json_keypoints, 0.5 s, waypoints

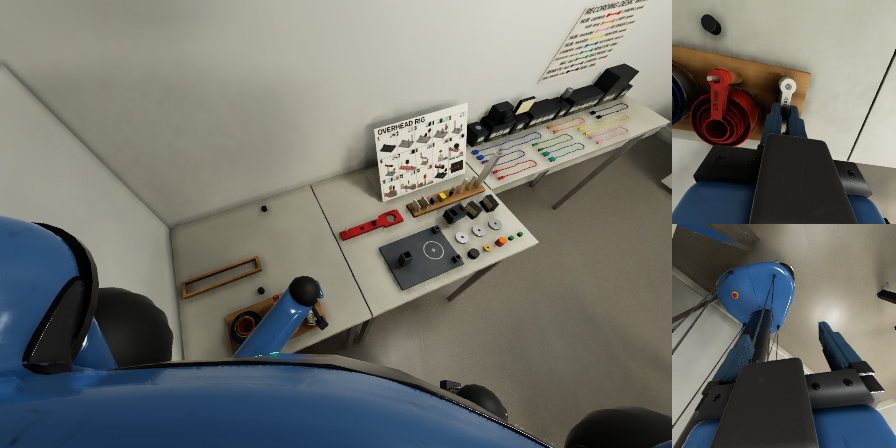R 123 -215 174, 0 0 -100, 0 -100 0, 94. L 329 163 83, 21 15 -97, 58 -82 0, 12. Base. Head 12 58. Camera 98 14 927, 52 11 -85, 21 -98 0
{"right": {"points": [122.7, -215.2, 294.2, 122.7, -158.3, 174.2, 122.7, -272.3, 174.3]}, "left": {"points": [304.1, 145.0, 198.6, 338.6, 149.9, 82.6, 320.2, 176.0, 82.7]}, "base": [0.0, 0.0, 0.000], "head": [0.209, 1.011]}

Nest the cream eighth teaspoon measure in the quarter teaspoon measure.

{"left": {"points": [303.9, 145.1, 193.7, 337.2, 151.7, 77.8, 321.4, 174.2, 77.8]}}
